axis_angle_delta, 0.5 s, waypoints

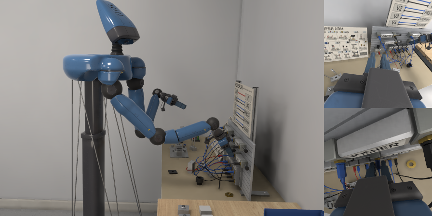R 721 45 213, 49 32 -81, 20 -95 -26, 19. L 376 468 397, 92 -13 -37, -13 -99 0, 19. Base. Camera 694 -1842 785, -20 96 -17, 98 21 3

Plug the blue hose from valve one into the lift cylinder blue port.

right position: -4.4 -2.8 7.0; rotation: -0.19 -0.98 -0.05 0.6; gripper: 4.0
left position: 0.0 0.0 0.0
base: 0.0 0.0 0.0
